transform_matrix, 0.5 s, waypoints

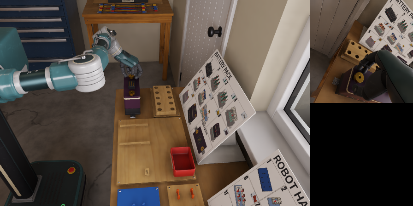R 519 195 119, 0 0 -100, 99 -11 0, 36, tips 16 21 124, 24 72 125, 6 72 125, -10 41 65, -22 40 58. Camera 563 -749 758, 6 75 -65, 100 -6 2
matrix: 0.107 0.994 0.002 0.519 0.994 -0.107 0.004 0.195 0.005 0.002 -1.000 0.119; gripper: 0.036; thumb: 0.016 0.021 0.124; index: 0.024 0.072 0.125; middle: 0.006 0.072 0.125; ring: -0.010 0.041 0.065; little: -0.022 0.040 0.058

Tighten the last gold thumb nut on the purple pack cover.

matrix: 0.107 0.994 0.002 0.519 0.994 -0.107 0.004 0.196 0.004 0.002 -1.000 0.146; gripper: 0.075; thumb: 0.015 0.000 0.124; index: 0.024 0.093 0.125; middle: 0.006 0.093 0.125; ring: -0.010 0.040 0.066; little: -0.022 0.039 0.059
